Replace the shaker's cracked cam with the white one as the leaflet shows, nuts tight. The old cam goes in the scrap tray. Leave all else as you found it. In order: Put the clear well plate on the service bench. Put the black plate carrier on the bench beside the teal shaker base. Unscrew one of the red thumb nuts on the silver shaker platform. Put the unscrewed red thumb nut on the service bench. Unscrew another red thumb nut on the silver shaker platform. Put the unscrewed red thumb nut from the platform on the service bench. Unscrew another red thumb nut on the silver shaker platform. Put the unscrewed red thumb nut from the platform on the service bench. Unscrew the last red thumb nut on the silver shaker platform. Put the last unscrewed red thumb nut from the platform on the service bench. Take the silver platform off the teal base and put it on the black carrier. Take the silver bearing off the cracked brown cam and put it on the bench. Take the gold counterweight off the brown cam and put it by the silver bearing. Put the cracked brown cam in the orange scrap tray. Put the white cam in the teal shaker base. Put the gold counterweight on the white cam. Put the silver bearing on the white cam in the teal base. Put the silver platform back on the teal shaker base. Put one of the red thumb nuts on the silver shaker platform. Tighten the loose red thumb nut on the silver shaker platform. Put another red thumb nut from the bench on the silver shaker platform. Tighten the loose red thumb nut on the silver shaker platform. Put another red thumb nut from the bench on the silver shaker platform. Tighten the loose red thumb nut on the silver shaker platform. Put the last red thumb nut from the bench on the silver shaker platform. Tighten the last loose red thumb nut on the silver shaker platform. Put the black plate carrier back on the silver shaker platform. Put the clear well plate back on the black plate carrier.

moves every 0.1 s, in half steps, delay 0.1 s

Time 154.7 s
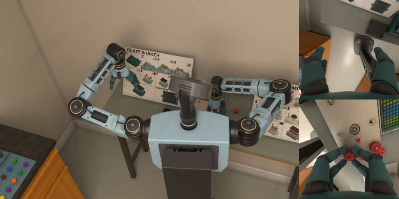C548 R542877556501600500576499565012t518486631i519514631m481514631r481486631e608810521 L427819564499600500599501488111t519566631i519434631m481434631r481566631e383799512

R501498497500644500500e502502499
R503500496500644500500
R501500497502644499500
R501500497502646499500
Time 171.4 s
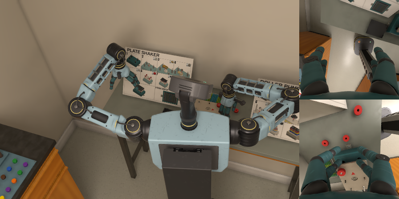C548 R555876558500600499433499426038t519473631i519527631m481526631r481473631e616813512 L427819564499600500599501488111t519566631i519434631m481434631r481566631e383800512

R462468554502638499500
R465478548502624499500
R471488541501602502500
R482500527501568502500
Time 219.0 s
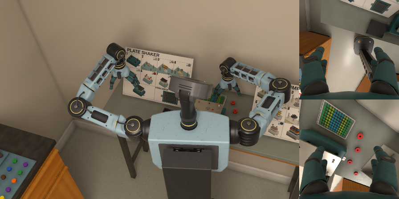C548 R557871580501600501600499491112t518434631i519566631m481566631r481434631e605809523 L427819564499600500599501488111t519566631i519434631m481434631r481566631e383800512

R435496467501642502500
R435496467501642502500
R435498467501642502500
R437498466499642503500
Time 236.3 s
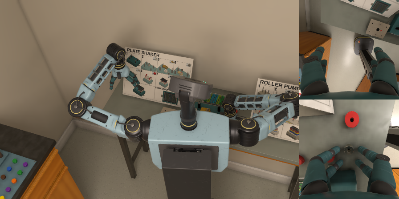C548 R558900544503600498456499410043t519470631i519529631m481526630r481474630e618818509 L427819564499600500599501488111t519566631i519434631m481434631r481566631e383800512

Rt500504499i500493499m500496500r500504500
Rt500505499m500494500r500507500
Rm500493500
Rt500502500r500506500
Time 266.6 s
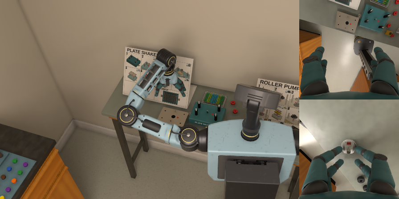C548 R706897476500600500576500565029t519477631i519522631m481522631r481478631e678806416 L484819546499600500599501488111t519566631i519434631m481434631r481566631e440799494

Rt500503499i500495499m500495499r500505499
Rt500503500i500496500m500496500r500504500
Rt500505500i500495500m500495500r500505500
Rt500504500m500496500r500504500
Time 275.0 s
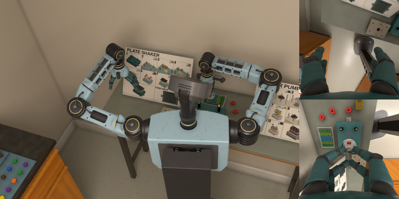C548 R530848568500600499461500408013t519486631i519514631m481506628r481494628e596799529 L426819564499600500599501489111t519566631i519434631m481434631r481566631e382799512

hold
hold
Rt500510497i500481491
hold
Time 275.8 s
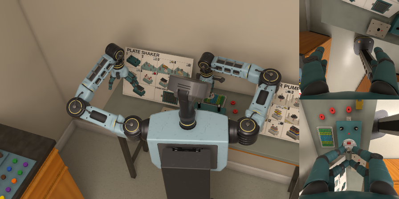C548 R530849568500600499461499408013t519485631i519514631m481506628r481494628e596800529 L426819564499600500599501489111t519566631i519434631m481434631r481566631e382799512

R490586503
R486608502i500483492
R486616502
R488606503
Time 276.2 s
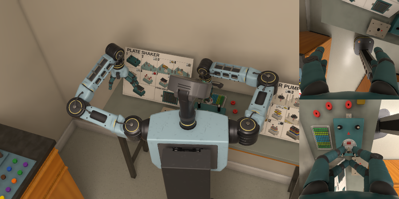C548 R528862569500600499461499408013t519485631i519514631m481506628r481494628e594805530 L426819564499600500599501489111t519566631i519434631m481434631r481566631e382799512

R492588502
R496558500
R497534499
R499514498
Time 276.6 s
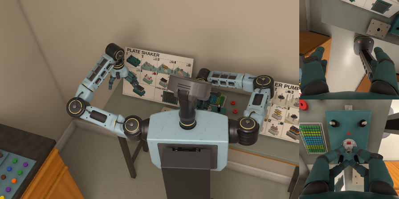C548 R526878570500600499461499408013t519485631i519514631m481506628r481494628e591812532 L426819564499600500599501489111t519566631i519434631m481434631r481566631e382799512

hold
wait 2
R504500498
R502502499
R502504499
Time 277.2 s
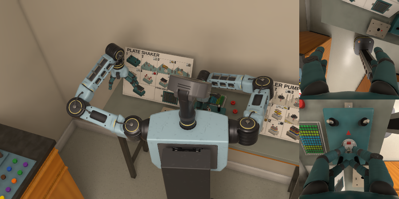C548 R526880570500600499461500408013t519485631i519514630m481506628r481494628e591813532 L426819564499600500599501489111t519566631i519434631m481434631r481566631e382799512

R502506499
R504506498
R504508498
hold
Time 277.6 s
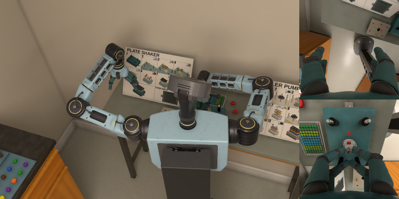C548 R526881570500600499461500408013t519485631i519514630m481506628r481494628e591814532 L426819564499600500599501489111t519566631i519434631m481434631r481566631e382799512

R501506497
R501502497
hold
hold
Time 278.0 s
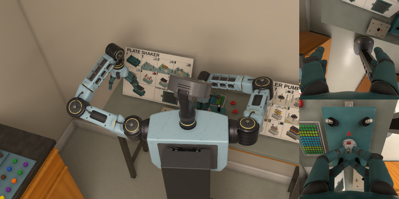C548 R526882570500600499461499408013t519485631i519514630m481506628r481494628e591814532 L426819564499600500599501489111t519566631i519434631m481434631r481566631e382799512

R503504496
R503508496
R503516496
R501520497
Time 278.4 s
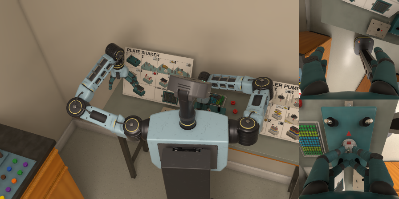C548 R526883570500600499461499408013t519485631i519514630m481506628r481494628e591815532 L426819564499600500599501489111t519566631i519434631m481434631r481566631e382799512

R502518499t500512495i500484493
R502512499
hold
R501502497
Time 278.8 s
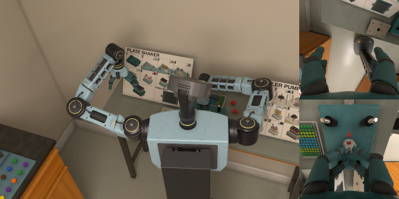C548 R526886570500600499461499408013t519485631i519514631m481506628r481494628e590816532 L426819564499600500599501489111t519566631i519434631m481434631r481566631e382799512

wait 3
Rt500508497i500487495m500494497r500506497
Rt500503499i500495498m500498499r500502499
Rt500499500i500501500m500501500r500499500
Rt500497500i500503500m500503500r500497500
Rt500495500i500505500m500505500r500495500
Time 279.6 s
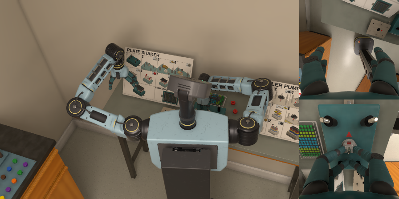C548 R526886570500600500461500408016t519484631i519516631m481507628r481493628e590816532 L426819564499600500599501489111t519566631i519434631m481434631r481566631e382799512

Rt500492500i500508500m500511502r500489502
Rt500493500m500512502r500488502
Rt500497500i500503500m500510502r500490502
Rm500506501r500494501
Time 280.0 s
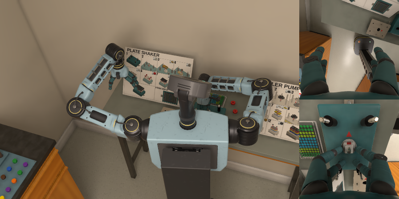C548 R526886570500600499461500408030t519476631i519523631m481517630r481483630e590816532 L426819564499600500599501489111t519566631i519434631m481434631r481566631e382799512

Rt500501500m500504501r500496501
hold
hold
R501486497t500492500i500508500m500509500r500491500
R503470496
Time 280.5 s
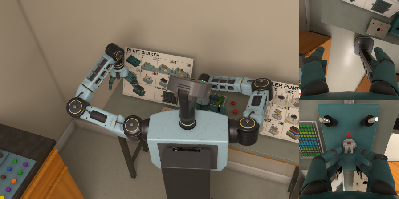C548 R526885570500600499461499408032t519476631i519524631m481523631r481477631e590816532 L426819564499600500599501489111t519566631i519434631m481434631r481566631e382799512

R508444494m500507500r500493500
R518430487t500498500
R539434470
R560450454
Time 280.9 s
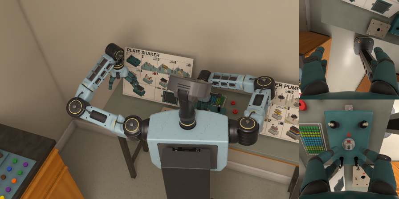C548 R527877569500600500461500408045t519470631i519530631m481530631r481470631e593813531 L426819564499600500599501489111t519566631i519434631m481434631r481566631e382799512

R583474438
R598490426e591484432
R606500420
R607504418
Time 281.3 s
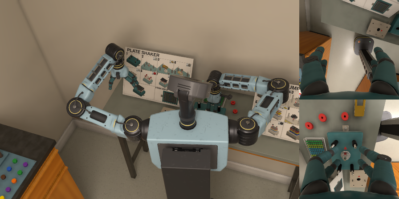C548 R541872559500600501461500408045t519470631i519531631m481530631r481470631e605809523 L426819564499600500599501489111t519566631i519434631m481434631r481566631e382799512

R603508419497502499500
R598514422
R582534434
R563556450
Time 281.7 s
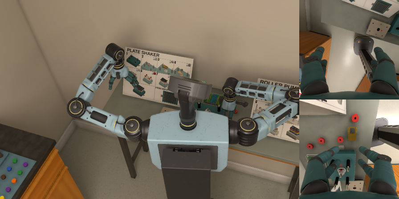C548 R558874546499600501460500408045t519470631i519531631m481530631r481470631e620809506 L426819564499600500599501489111t519566631i519434631m481434631r481566631e382800512

R536578469
R518584482e501524493
R505570493e498514505
R503546496
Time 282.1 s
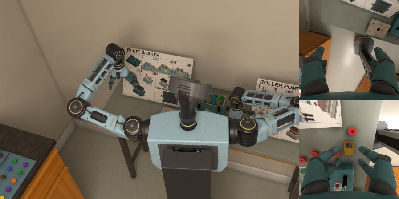C548 R564886541500600499460499408045t519470631i519531631m481530631r481470631e624813498 L426819564499600500599501489111t519566631i519434631m481434631r481566631e382800512

R501522497
hold
hold
R501500497
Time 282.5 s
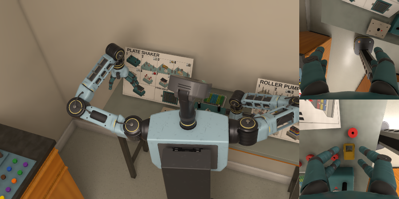C548 R564891541500600499460499408045t519470631i519531631m481530631r481470631e624814499 L426819564499600500599501489111t519566631i519434631m481434631r481566631e382799512

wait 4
R499500498
R497500499
hold
R499498498
hold
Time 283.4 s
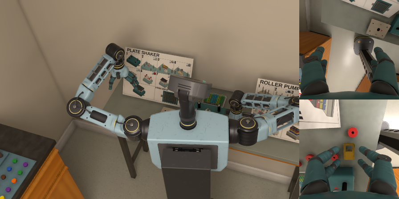C548 R564891541500600499460499408045t519470631i519531631m481530631r481470631e623814499 L426819564499600500599501489111t519566631i519434631m481434631r481566631e382799512

hold
R499508498
R499518498
R499528498
R500532500
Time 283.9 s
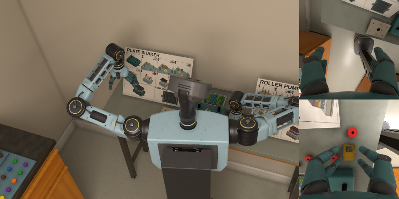C548 R564892541500600499460499408045t519470631i519531631m481530631r481470631e623814500 L426819564499600500599501489111t519566631i519434631m481434631r481566631e382799512

R502526499
R502518499
hold
hold
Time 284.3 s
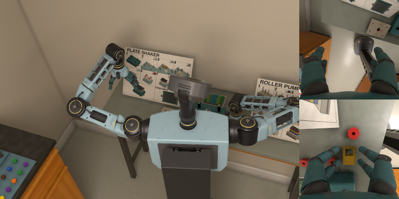C548 R564897541500600499460499408045t519470631i519531631m481530631r481470631e622816500 L426819564499600500599501489111t519566631i519434631m481434631r481566631e382799512

hold
Rt500506500i500494500m500494500r500506500
Rt500512500i500488500m500488500r500512500
Ri500488500
R501500497t500503499i500494499m500494499r500506499
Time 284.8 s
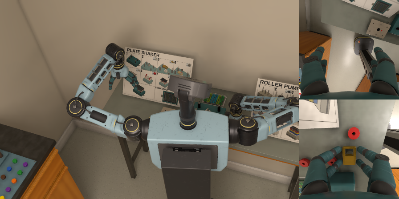C548 R564897541500600499460499408031t519477631i519524631m481524631r481477631e622816501 L426819564499600500599501489111t519566631i519434631m481434631r481566631e382799512

Rt500506497i500488496m500488496r500511496
Rt500511496i500481493m500481493r500518493
Rt500512496r500519493
hold
hold
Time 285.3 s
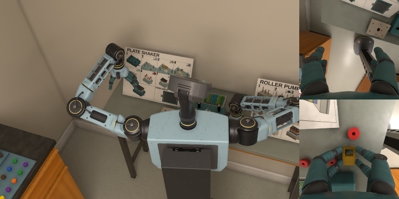C548 R564897541500600499460499408027t519479630i519522631m481521631r481479631e622816500 L426819564499600500599501489111t519566631i519434631m481434631r481566631e382799512

R499490498
R499482498
R499472498
R501468497
R501474497
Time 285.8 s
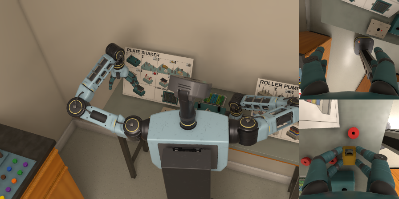C548 R564895541500600500460500408027t519479630i519522631m481521631r481479631e623816500 L426819564499600500599501489111t519566631i519434631m481434631r481566631e382799512

hold
hold
hold
hold
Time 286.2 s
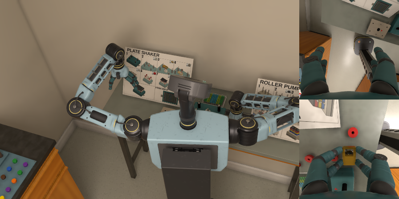C548 R564892541500600499460500408027t519479630i519522631m481521631r481479631e623815499 L426819564499600500599501489111t519566631i519434631m481434631r481566631e382799512

R499482498
R499462498
R500428500
R496406502
R480402514
